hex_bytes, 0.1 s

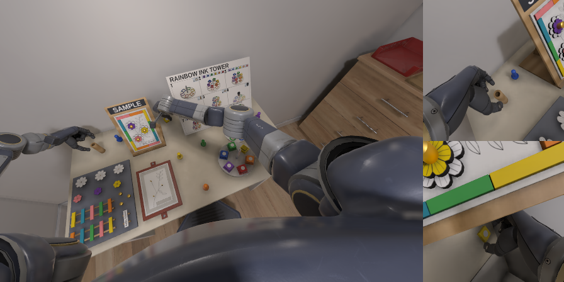R -258 625 520, 10 96 26, -83 -6 55, 31, tips 16 15 124, 15 78 125, 7 44 74, -10 40 66, -21 39 59. L -562 571 317, 21 98 4, 4 4 -100, 30, tips 15 -15 124, 15 -78 126, 6 -43 74, -10 -40 66, -21 -39 60. Base. Head -15 60. Camera 661, 0 87 50, 100 0 0

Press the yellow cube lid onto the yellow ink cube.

8077FE818800800800B177FA81F8008007E6800800800800800800800800800800800800800800800800B05800800800800800800800800800800800800800800800800800800800800
